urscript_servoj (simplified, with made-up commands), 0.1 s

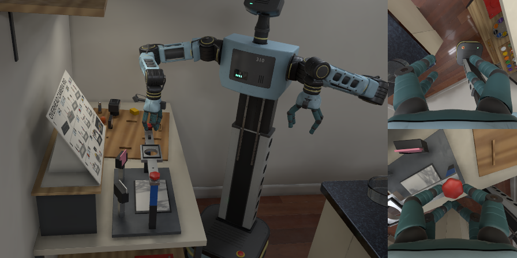R joints 67 62 -70 106 -100 92 31, 460 -284 253, 0 0 -100, -98 -19 0, 30, tips 18 -22 130, 19 24 131, -19 4 130, -19 -6 130. L joints 82 79 -61 127 -78 108 -41, 362 300 400, 0 0 -100, 0 -100 0, 60, tips 19 38 131, 19 -38 131, -19 -37 131, -19 38 131. Torso joints 832. Base. Camera 1647 449 978, -81 -37 -46, -45 89 9
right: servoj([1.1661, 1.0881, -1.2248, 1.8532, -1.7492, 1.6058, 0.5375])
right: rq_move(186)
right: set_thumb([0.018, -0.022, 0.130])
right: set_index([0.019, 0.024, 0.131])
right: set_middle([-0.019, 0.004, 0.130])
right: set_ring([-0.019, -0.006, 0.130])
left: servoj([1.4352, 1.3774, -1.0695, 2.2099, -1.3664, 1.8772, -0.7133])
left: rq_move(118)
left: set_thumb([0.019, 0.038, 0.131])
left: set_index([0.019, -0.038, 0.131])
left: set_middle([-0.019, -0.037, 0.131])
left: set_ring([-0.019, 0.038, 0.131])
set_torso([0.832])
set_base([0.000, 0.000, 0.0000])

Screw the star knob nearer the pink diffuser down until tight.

right: servoj([1.1622, 1.0764, -1.2127, 1.8368, -1.7514, 1.6142, 0.7474])
right: rq_move(220)
right: set_thumb([0.018, -0.004, 0.124])
right: set_index([0.019, -0.004, 0.119])
right: set_middle([-0.019, -0.022, 0.113])
right: set_ring([-0.019, 0.019, 0.114])
left: servoj([1.4351, 1.3791, -1.0693, 2.2117, -1.3659, 1.8765, -0.7134])
left: rq_move(117)
left: set_thumb([0.019, 0.039, 0.131])
left: set_index([0.019, -0.037, 0.131])
left: set_middle([-0.019, -0.038, 0.131])
set_base([0.000, 0.000, 0.0002])
